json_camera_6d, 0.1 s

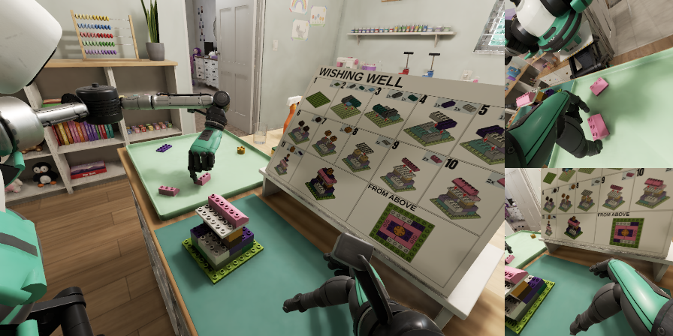R 98 181 364, -51 37 77, 71 -31 63, 96, tips 15 -12 123, 21 106 124, 4 106 125, -13 107 122, -28 104 102. L -155 13 703, -3 88 48, 41 -42 81, 39, tips 15 -10 124, 15 -84 125, 6 -44 75, -10 -40 66, -22 -39 60. Camera 393, 4 -88 -48
{"right": {"position": [0.098, 0.181, 0.364], "rotation": [-0.474, -0.874, 0.108, 0.715, -0.310, 0.627], "gripper": 0.096, "thumb": [0.015, -0.012, 0.123], "index": [0.021, 0.106, 0.124], "middle": [0.004, 0.106, 0.125], "ring": [-0.013, 0.107, 0.122], "little": [-0.028, 0.104, 0.102]}, "left": {"position": [-0.155, 0.013, 0.703], "rotation": [-0.913, -0.218, 0.344, 0.406, -0.423, 0.810], "gripper": 0.039, "thumb": [0.015, -0.010, 0.124], "index": [0.015, -0.084, 0.125], "middle": [0.006, -0.044, 0.075], "ring": [-0.010, -0.040, 0.066], "little": [-0.022, -0.039, 0.060]}}

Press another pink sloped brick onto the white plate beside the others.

{"right": {"position": [0.098, 0.181, 0.364], "rotation": [-0.474, -0.874, 0.108, 0.715, -0.310, 0.627], "gripper": 0.096, "thumb": [0.015, -0.012, 0.123], "index": [0.021, 0.106, 0.124], "middle": [0.004, 0.106, 0.125], "ring": [-0.013, 0.107, 0.122], "little": [-0.028, 0.104, 0.102]}, "left": {"position": [-0.155, 0.022, 0.710], "rotation": [-0.914, -0.220, 0.342, 0.405, -0.428, 0.808], "gripper": 0.039, "thumb": [0.015, -0.010, 0.124], "index": [0.015, -0.084, 0.125], "middle": [0.006, -0.044, 0.075], "ring": [-0.010, -0.040, 0.066], "little": [-0.022, -0.039, 0.060]}}
